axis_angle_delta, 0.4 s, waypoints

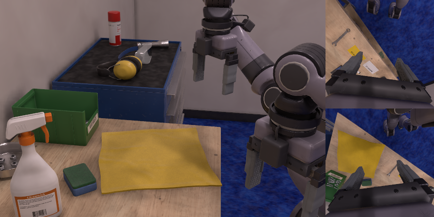R 223 -341 292, 1 1 -100, 2 100 1, 94. L 404 0 255, 0 0 -100, 0 100 0, 94. Camera 828 255 629, -54 -72 -44, -80 60 1

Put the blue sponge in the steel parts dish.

right position: 4.3 -6.4 -3.0; rotation: 0.34 -0.09 -0.94 26.4
left position: 0.0 0.0 0.0
